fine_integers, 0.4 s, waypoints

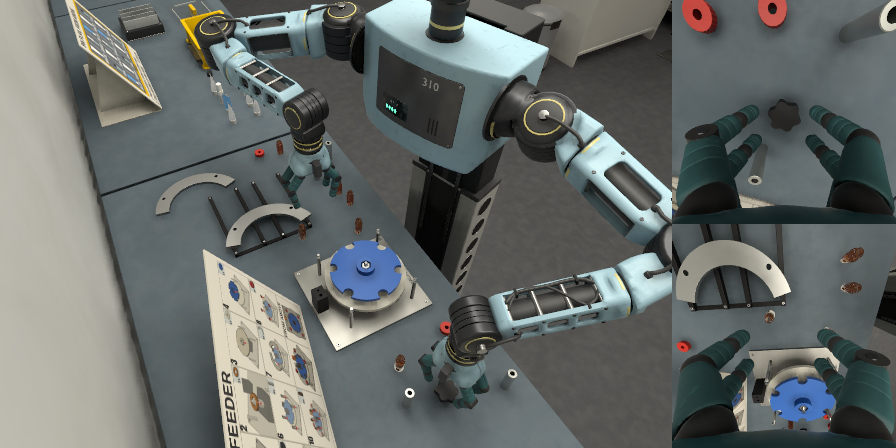R 281 -133 1003, 0 -1 -100, -94 34 -1, 69, tips 18 -43 131, 19 43 131, -19 43 131, -19 -43 131. L 371 338 902, 0 0 -100, 3 100 0, 51, tips 19 34 131, 19 -34 131, -19 -34 131, -19 33 131. Base. Camera 749 446 1753, -45 -48 -76, -72 70 -2
28065,-13327,100286,-18041,25708,-110,6946,1845,-4314,13079,1857,4252,13080,-1857,4315,13126,-1857,-4333,13088,37114,33838,90184,428,31389,26,5139,1856,3406,13090,1857,-3353,13069,-1857,-3371,13093,-1857,3329,13056,0,0,0

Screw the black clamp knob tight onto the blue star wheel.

28068,-13339,100286,-18040,25707,-110,6970,1843,-4310,13084,1857,4280,13081,-1857,4393,13098,-1857,-4363,13119,37045,33874,88631,4741,31057,-11,5174,1856,3383,13170,1857,-3420,13072,-1857,-3438,13097,-1857,3367,13138,5,-5,3
